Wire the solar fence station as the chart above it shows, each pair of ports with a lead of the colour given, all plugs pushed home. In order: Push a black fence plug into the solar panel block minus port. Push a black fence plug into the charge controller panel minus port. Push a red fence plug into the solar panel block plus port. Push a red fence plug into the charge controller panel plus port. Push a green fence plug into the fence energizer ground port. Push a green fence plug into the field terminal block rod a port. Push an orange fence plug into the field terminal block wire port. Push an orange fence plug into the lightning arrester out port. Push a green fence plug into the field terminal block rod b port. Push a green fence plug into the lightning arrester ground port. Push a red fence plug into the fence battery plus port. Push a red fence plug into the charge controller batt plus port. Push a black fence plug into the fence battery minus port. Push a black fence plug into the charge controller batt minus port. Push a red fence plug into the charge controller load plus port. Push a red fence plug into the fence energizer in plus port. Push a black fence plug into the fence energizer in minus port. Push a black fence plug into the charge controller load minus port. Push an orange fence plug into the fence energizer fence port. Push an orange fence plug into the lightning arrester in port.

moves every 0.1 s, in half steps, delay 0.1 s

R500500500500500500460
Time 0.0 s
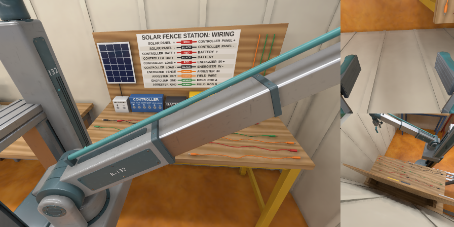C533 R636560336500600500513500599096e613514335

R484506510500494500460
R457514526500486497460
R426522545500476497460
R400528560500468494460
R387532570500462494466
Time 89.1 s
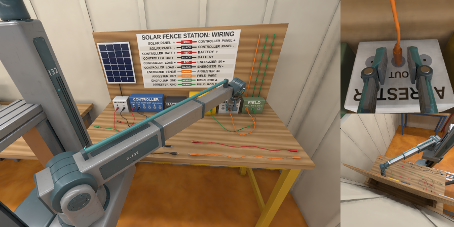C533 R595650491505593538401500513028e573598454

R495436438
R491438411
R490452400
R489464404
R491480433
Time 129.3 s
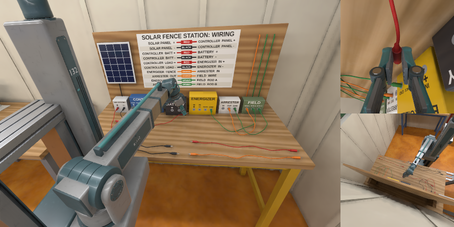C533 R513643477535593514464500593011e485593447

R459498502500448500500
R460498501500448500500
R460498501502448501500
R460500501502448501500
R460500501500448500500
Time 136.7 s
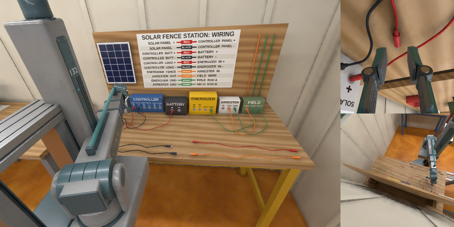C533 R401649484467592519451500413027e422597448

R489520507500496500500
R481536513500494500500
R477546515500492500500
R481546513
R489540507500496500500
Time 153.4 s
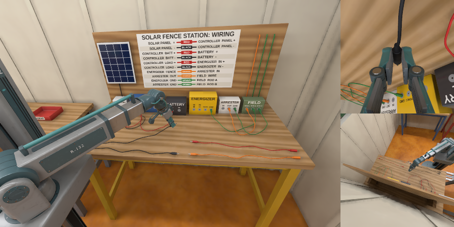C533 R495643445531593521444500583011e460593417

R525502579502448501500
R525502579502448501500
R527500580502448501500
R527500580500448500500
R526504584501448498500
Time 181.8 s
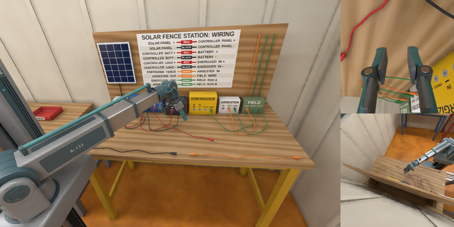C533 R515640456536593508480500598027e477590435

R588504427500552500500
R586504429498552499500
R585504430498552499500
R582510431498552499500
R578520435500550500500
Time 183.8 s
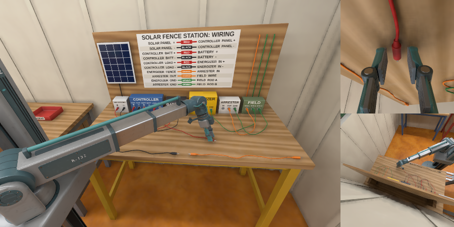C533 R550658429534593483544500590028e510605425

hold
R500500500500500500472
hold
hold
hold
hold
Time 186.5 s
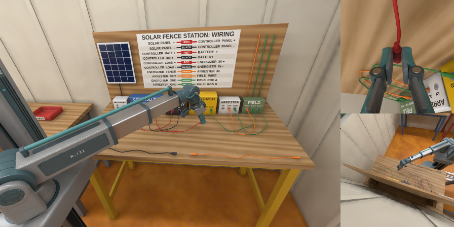C533 R541643451535593514462500593011e501592428

R480500551500450500500
R480500551500450500500
R479498553500450500500
R480498554500452500500
R482496553502452501500
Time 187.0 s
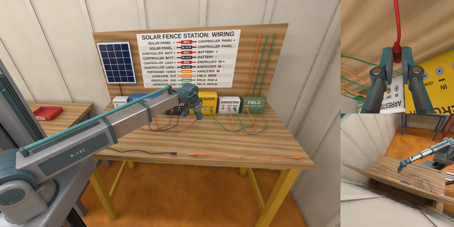C533 R537643460529593524435500576011e501592432

R481498550502452501500
R481498550502450501500
R483502551500450500500
R488510558500450500500
R493518564500452500500
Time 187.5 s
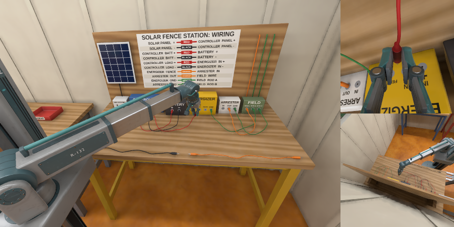C533 R533643472517593533412500547011e504592437

R497524568500456500500
R501530567500460500500
R502528557500468500500
R505526544502476501500
R504516527
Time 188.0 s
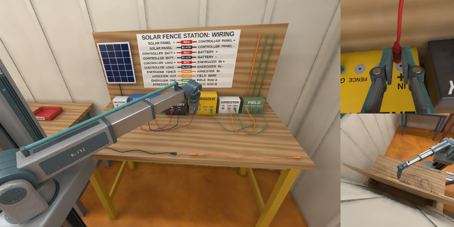C533 R533647485507593537402500518011e509596448

hold
R499502504500498500500
hold
R500500500
hold
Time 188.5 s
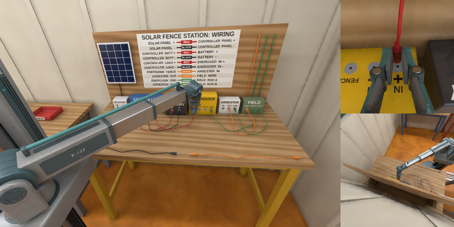C533 R533649488504593538401499512011e511598451

hold
hold
R503500500
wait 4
R499500504
R498500506
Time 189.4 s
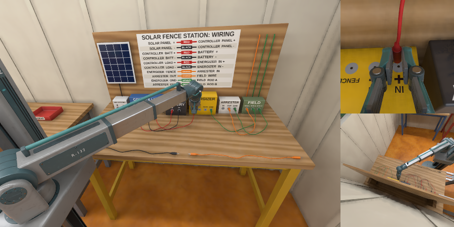C533 R533649488504593538401499512011e512598451

R498500512
R501500514
R501500517
R501500517
hold
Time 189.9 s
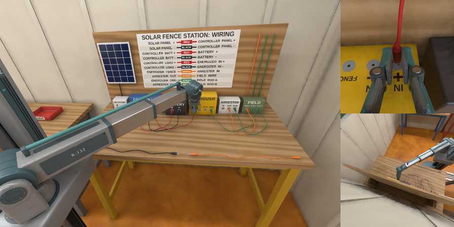C533 R533649490504593538401499512011e512598453

hold
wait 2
R502500510
R503500515
R502500523
R502500525
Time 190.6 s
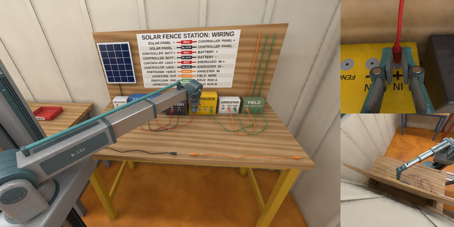C533 R533649492504593537401499512011e512598455

R502500523
R503500518
R502500504
R500500494
R499500492
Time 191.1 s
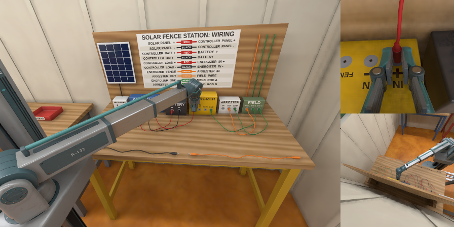C533 R534649494504593536401499512011e512597457

hold
R498498493
hold
hold
R498498493498500499516
hold
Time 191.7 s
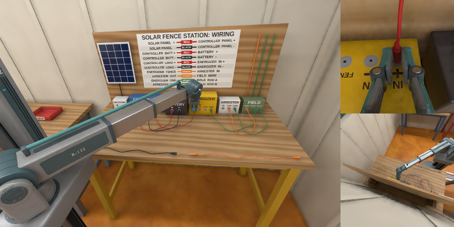C533 R534650494504592538401500512011e512598456

R498498493
hold
hold
hold
R496484492500504500500
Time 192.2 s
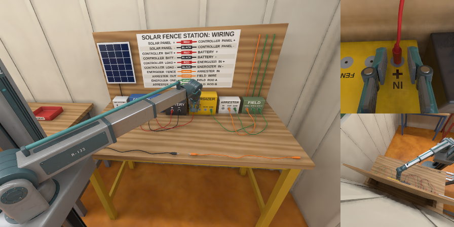C533 R533649493505593537401500513027e512597455

R494458476500512500500
R483442455500524500500
R473442430500538500500
R460458414500546500500
R454476406502550501500
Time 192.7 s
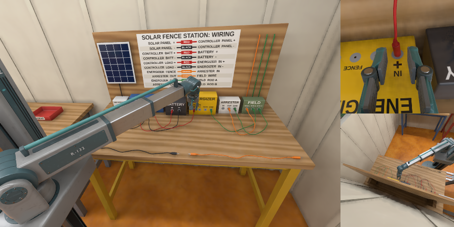C533 R531642487509593537403500523028e507591450

R451490403500552500500
R449500402500552500500
R449502402500552500500
R450504401500552500500
R450504401500552500500
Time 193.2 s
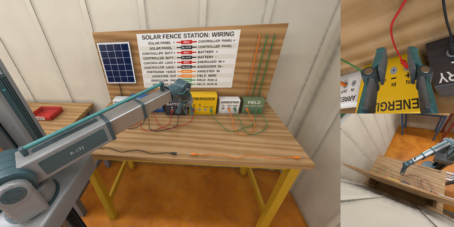C533 R523639469520592532415500553028e490589433

R452504402500552500500
R452502402499552502500
R452502402499552502500
R452504402500552500500
R452504402500552500500
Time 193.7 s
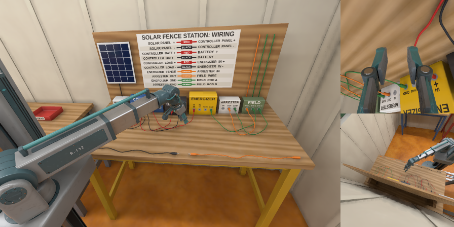C533 R511640447531593522443499582028e475589419

R452504402500552500500
R452502402499552502500
R452504402497552500500
R451504403498552499500
R449508405498552499500
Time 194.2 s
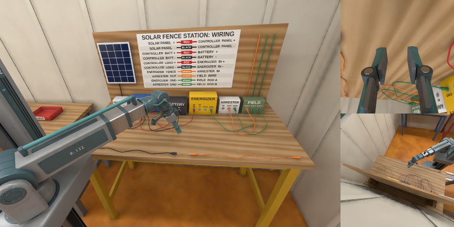C533 R502640427536593510476499597028e462590406

R451514409500552500500
R456526419500550500500
R464542431499544502500
R476544451499534502500
hold
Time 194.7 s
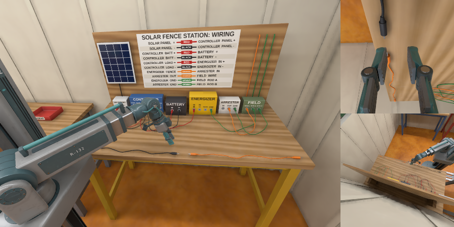C533 R492644409538593496511499599028e452594396

R495514488
hold
hold
hold
R510522498500496500500
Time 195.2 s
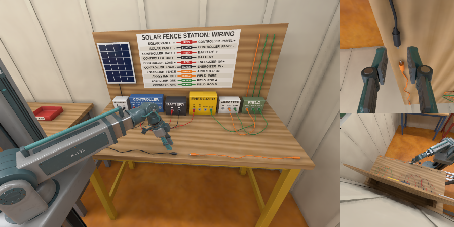C533 R490648406537593493520500598028e451597395

R519540496500492500500
R522552495500490500500
R518550497
R510542498
R506532500
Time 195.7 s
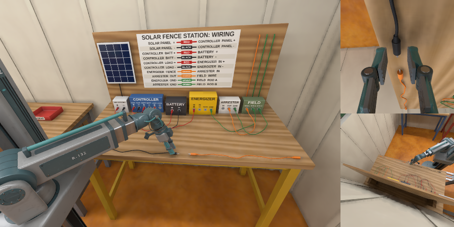C533 R493655405537593494516500599028e453602394

R500520500500498500500
R500510500
hold
R500502500500500500472
hold
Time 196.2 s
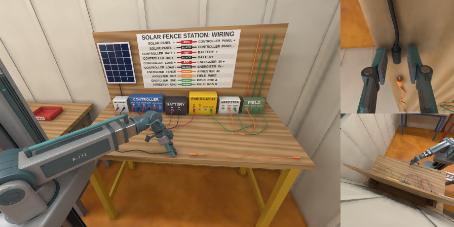C533 R494659405537593494515500599028e454606393

R500500500
hold
hold
hold
hold
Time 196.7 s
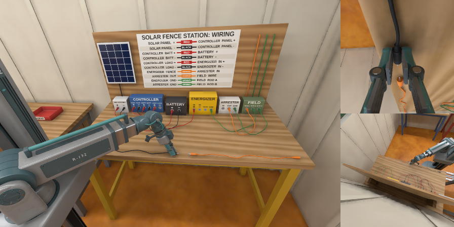C533 R494660405537593494515500599012e454606393

hold
R503470505500492500500
R508440512500482500500
R516418527500468500500
R526416543500460500500
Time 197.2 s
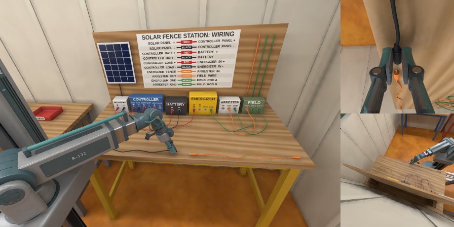C533 R495654406537593497509500600011e454603393

R541438560501454498500
R550462574501452498500
R557482582500450500500
R560490584500450500500
R560494587500450500500
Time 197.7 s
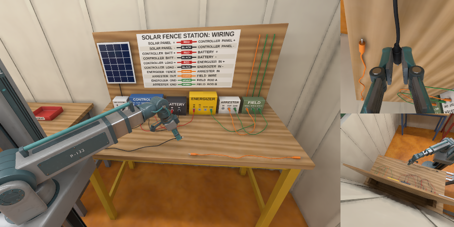C533 R503644419536593509477500597011e462593399

R560496587501450498500
R560498590501450498500
R562498591501450498500
R562498591500450500500
R560498590500452500500
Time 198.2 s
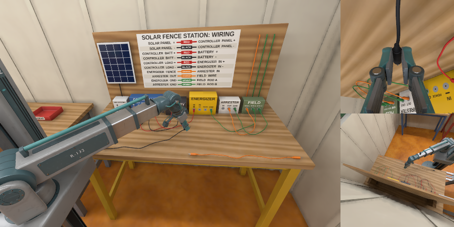C533 R516643437532593521445500583011e476592410

R562498591502452501500
R563500593502450501500
R564500591502450501500
R563498590500450500500
R564498591501450498500
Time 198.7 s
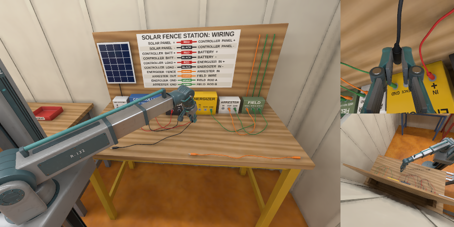C533 R527643454523593529422500562011e494592423

R563500593501450498500
R558510596500452500500
R549520597500452500500
R538528592500458500500
R525534582500464500500
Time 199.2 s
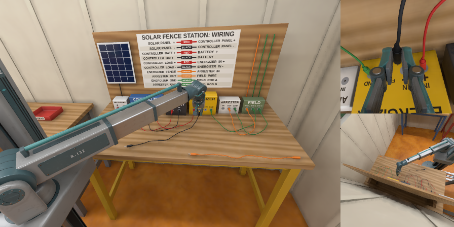C533 R541645475511593536404500529011e513593438

R513532566502472501500
R506526549502480501500
R502514528
R502506513501494498500
hold
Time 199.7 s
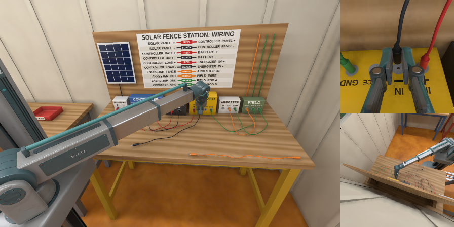C533 R543650487504593537401499513011e521598450

hold
hold
R499500504
R499500510
R500498513
R501498517
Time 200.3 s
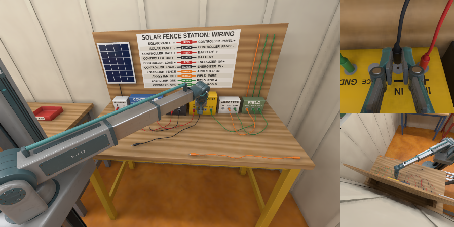C533 R543650487505592538401500512011e521598450

R501498517
R501498517
hold
R501498508
R500498506500500500500
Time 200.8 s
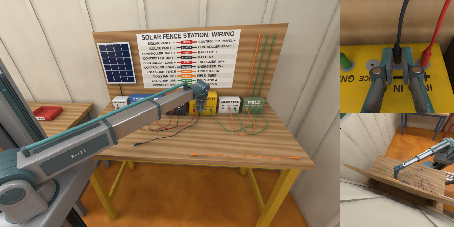C533 R543650490504593538401500512011e521598453

hold
hold
R501500511
R501502517
R503502524
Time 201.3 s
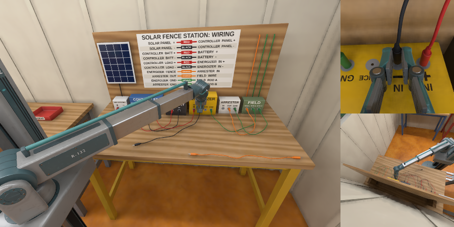C533 R543650491504593537401500512011e521598454

R504502527
hold
hold
R502502504
R501500496
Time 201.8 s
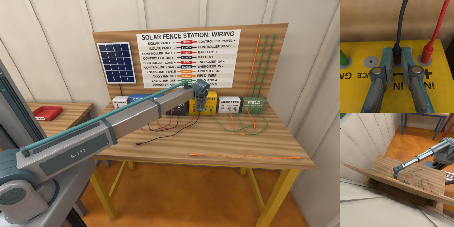C533 R544650493504593536401500512011e522598456

R500500494
hold
R498500496
hold
hold
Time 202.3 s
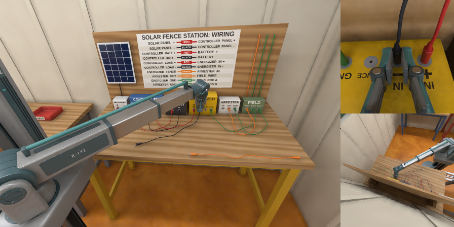C533 R544650493505593538401500512011e521598455

R498500496500500500516
hold
hold
hold
hold
hold
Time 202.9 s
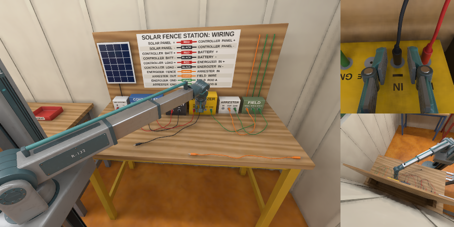C533 R543650492505593538401500512028e521598455

R499484492500494500500
R494458476500484500500
R480442459500472500500
R460442445500460500500
R438460440499454502500
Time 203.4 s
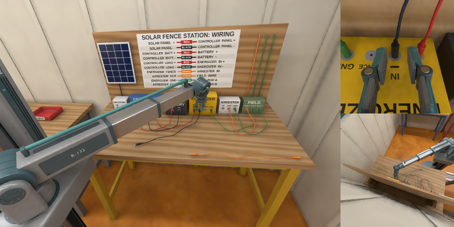C533 R542644488501593538400500502028e522594452

R424478438499450502500
R414490441500448500500
R408498441500448500500
R407500443500448500500
R407502440499448502500
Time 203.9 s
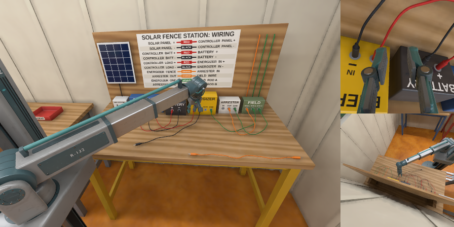C533 R526640476488593536405500468028e514589441

R407502440499448502500
R405500438499448502500
R405500438502448501500
R405500438502446501500
R407502440500446500500
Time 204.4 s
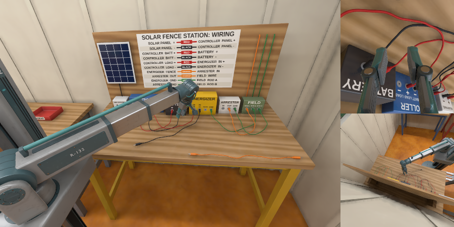C533 R507640464476593529423500436028e502589432

R407502440499448502500
R408502441499448502500
R408500441499448502500
R410500442500448500500
R407504443500448500500
